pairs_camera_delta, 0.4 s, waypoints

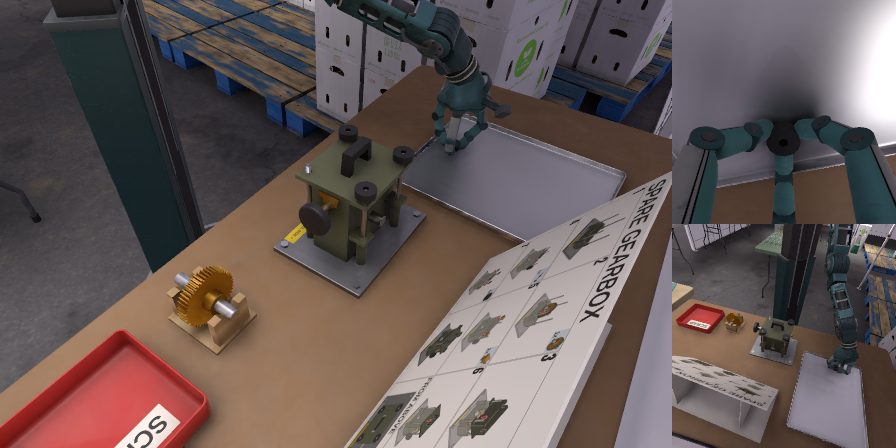R 242 -167 955, -1 71 71, -99 9 -9, 23, tips 0 -20 151, 17 10 151, -17 10 151. Base. Camera 571, 1 -71 -70

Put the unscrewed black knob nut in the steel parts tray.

position x=-1 y=-1 z=+0 grip=-18 thumb thumb_x=+0 thumb_y=+18 thumb_z=-9 index index_x=-20 index_y=-13 index_z=-12 middle middle_x=+20 middle_y=-14 middle_z=-12 | base forward=+0 left=+0 turn_left=+0.0
